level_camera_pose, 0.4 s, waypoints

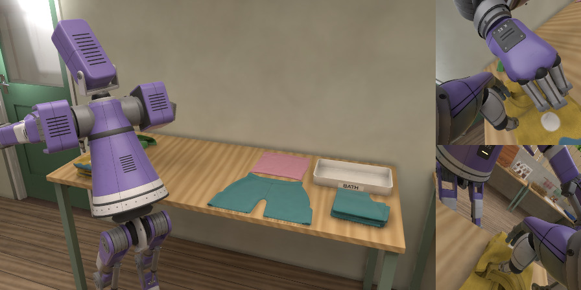R -573 740 1679, 0 100 0, -37 0 -93, 46, tips 15 16 125, 21 77 126, 4 78 126, -12 77 122. L -658 740 1713, 0 100 0, -37 0 -93, 50, tips 15 -14 124, 21 -79 125, 4 -79 125, -13 -80 122. Base. Camera 879, -1 39 92, 100 1 0
R357685670500600500463500407046t500500500i500500500m500500500r500500500 L335685678500600500463500407050t500500500i500500500m500500500r500500500 B500500500

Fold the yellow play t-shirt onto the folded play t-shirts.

R358684672500600500463500407050t500498500i500502500m500502500r500503500 L336684680500600500463500407050t500501500r500501500
